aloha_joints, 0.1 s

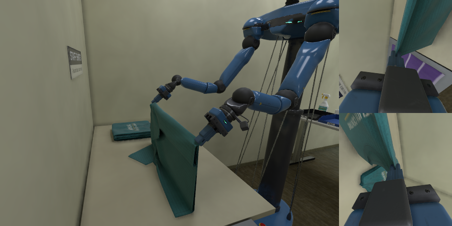R joints 11 28 77 10 -57 -103, 753 -319 315, 74 0 -67, 67 0 74, 4. L joints 12 29 74 11 -56 -104, 758 324 312, 74 -1 -67, -67 0 -74, 3. Torso joints 842. Base. Camera 1061 823 571, -34 -90 -27, -94 34 3
[0.212, 0.499, 1.300, 0.198, -0.982, -1.823, 0.04, 0.200, 0.481, 1.340, 0.174, -0.999, -1.800, 0.04, 0.842, 0.000, 0.000, 0.000]

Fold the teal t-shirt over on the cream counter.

[0.212, 0.497, 1.304, 0.197, -0.981, -1.823, 0.00, 0.201, 0.479, 1.343, 0.174, -0.998, -1.800, 0.00, 0.842, 0.000, 0.000, 0.000]
